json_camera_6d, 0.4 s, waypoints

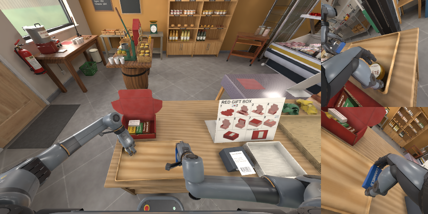R 106 271 601, 0 68 73, 6 -73 68, 74, tips 17 2 124, 28 93 125, 6 93 125, -13 42 57. L -205 264 681, 0 70 72, -73 -49 48, 67, tips 17 -5 124, 27 -89 125, 6 -89 124, -13 -40 66. Base. Head 0 46. Camera 1521, 0 -70 -72
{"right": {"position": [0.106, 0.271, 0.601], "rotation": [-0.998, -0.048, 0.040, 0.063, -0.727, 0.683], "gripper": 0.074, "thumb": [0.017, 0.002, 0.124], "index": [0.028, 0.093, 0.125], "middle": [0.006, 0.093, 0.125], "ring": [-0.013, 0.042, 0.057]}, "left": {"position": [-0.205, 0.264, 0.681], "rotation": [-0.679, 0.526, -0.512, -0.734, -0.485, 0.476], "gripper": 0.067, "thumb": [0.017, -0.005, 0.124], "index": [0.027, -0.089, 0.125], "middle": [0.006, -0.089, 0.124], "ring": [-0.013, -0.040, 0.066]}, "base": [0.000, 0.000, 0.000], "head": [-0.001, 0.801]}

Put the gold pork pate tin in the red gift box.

{"right": {"position": [0.104, 0.262, 0.595], "rotation": [-0.998, -0.043, 0.035, 0.055, -0.727, 0.684], "gripper": 0.059, "thumb": [0.018, 0.035, 0.121], "index": [0.027, 0.077, 0.125], "middle": [0.006, 0.075, 0.123], "ring": [-0.013, 0.041, 0.058]}, "left": {"position": [-0.204, 0.268, 0.685], "rotation": [-0.679, 0.527, -0.511, -0.734, -0.486, 0.475], "gripper": 0.068, "thumb": [0.017, -0.005, 0.124], "index": [0.027, -0.089, 0.125], "middle": [0.006, -0.089, 0.124], "ring": [-0.013, -0.040, 0.067]}, "base": [0.000, 0.000, 0.000], "head": [0.000, 0.801]}
